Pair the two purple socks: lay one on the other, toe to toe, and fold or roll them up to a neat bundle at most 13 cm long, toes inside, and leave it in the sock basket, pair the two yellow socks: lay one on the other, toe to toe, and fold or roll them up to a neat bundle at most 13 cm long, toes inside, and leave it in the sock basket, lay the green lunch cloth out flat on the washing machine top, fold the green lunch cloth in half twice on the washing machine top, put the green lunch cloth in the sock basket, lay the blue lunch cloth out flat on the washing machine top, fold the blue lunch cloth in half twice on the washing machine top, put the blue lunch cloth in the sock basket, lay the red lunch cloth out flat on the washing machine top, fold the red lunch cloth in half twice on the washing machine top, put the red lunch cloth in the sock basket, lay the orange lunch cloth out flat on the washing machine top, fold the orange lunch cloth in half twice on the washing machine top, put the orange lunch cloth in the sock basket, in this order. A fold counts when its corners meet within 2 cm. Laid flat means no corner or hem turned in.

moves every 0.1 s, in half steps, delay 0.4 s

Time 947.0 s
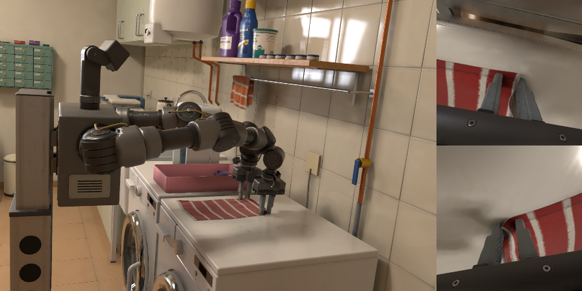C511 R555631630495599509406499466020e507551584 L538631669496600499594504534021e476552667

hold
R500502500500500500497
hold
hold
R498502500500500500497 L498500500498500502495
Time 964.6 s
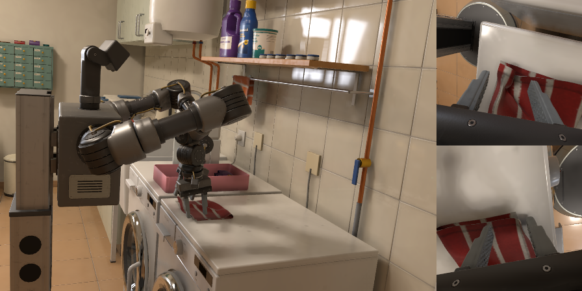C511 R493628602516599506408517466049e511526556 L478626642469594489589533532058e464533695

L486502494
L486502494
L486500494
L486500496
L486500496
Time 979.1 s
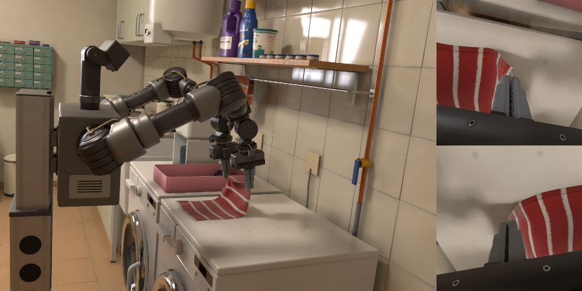C511 R539605619516599506407517466002e507518558 L519607660516599506593483534003e460520691

R506508502
hold
L500500500
L500500500
hold
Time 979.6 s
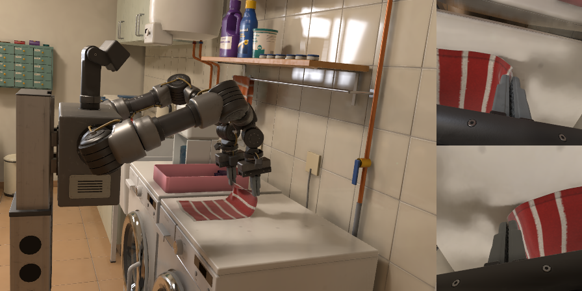C511 R544612621516598506408518466002e509525562 L525614662516599506592483534003e464526689

R496498500 L496498498
R492496498 L492498498
R484494494 L484496494
R474494490 L476494492
R466492486500500498500 L468492488502500498500e488480508
R462492482 L462492484
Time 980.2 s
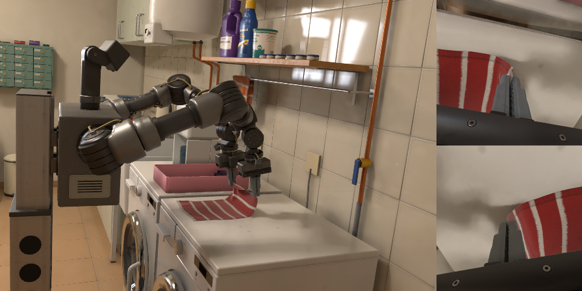C511 R544612621517598506408518466002e509525562 L524614662516598506592483534003e464526689

R456490482502500498500 L456490482502500498500
R454492480502500498500 L454492482500500498500
R454494480e494480478 L456494484500500498500
R454496482500500498500 L458496484500500498500
R456498484 L458498486502500498500
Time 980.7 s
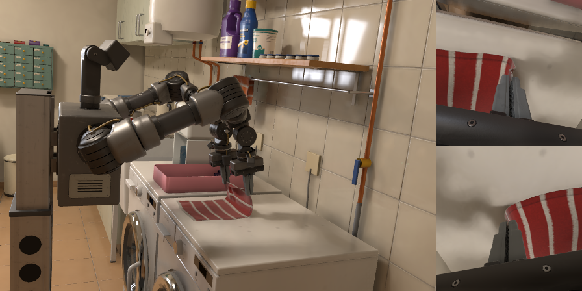C511 R535610618518598507408519466002e509521556 L516613658518598507592481534003e461522692

R458502484500500498500 L460502486502500498500
R456510482502500496500 L460508486502500496500
R454514482502500494500 L460512484502500496500
R452518480502500494500 L458516484502500496500e500496496
R450522482502500494500 L456518484502500494500e502496494
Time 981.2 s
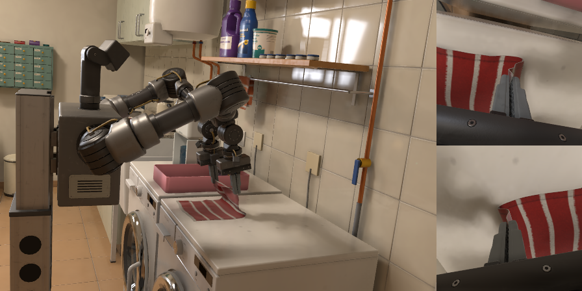C511 R524609613520598507408521466002e508518551 L505612654520598508592478534003e458520695

R450524482502500494500 L458520484502500494500e504498492
R454526482502500496500 L460520484502500494500
R458524484502500496500 L464520488502500496500
R464522486502500496500 L470518488502500496500
R472518490 L478514490
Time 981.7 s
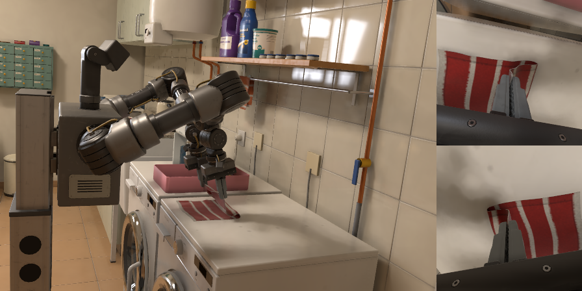C511 R512614609526596509410527467002e508518551 L495616651525596509590473533003e458519694

R480512492500498498500 L482510494500500498500
R488506496500500498500 L490506498500500498500
R496502498500500498500
hold
L500500498
